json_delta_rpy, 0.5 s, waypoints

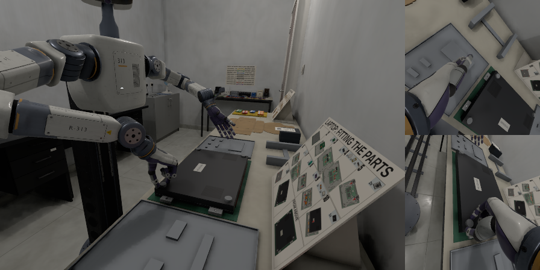R 382 -191 36, -1 1 -100, 49 87 0, 13, tips 15 27 124, 15 66 126, 6 44 70, -10 41 63, -21 40 57. L 465 256 110, 30 -81 -50, -54 -58 61, 30, tips 56 -104 74, 27 -143 97, 4 -154 102, -18 -145 97, -40 -123 85. Base. Camera 688 -690 380, -31 90 -30, 94 33 3

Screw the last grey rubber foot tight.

{"right": {"position": {"x": 0.3, "y": 0.1, "z": 0.2}, "rotation": {"roll": 0.0, "pitch": -0.2, "yaw": 0.1}, "grip": 0.03, "thumb": {"thumb_x": -14.9, "thumb_y": 6.9, "thumb_z": 0.1}, "index": {"index_x": 15.3, "index_y": -7.0, "index_z": 0.2}, "middle": {"middle_x": -0.1, "middle_y": -0.1, "middle_z": 0.0}, "ring": {"ring_x": 0.0, "ring_y": 0.0, "ring_z": -0.9}, "little": {"little_x": 0.2, "little_y": 0.0, "little_z": 0.1}}, "left": {"position": {"x": 0.5, "y": -0.5, "z": -0.4}, "rotation": {"roll": 0.3, "pitch": -0.1, "yaw": 0.3}, "grip": 0.30, "thumb": {"thumb_x": 0.9, "thumb_y": 0.0, "thumb_z": -0.3}, "index": {"index_x": 0.1, "index_y": 0.0, "index_z": 0.0}, "middle": {"middle_x": 0.0, "middle_y": 0.9, "middle_z": 0.9}, "ring": {"ring_x": 0.2, "ring_y": 1.2, "ring_z": 1.2}, "little": {"little_x": 0.1, "little_y": 0.5, "little_z": 0.0}}, "base": {"forward": 0.0, "left": 0.3, "turn_left": 0.0}}
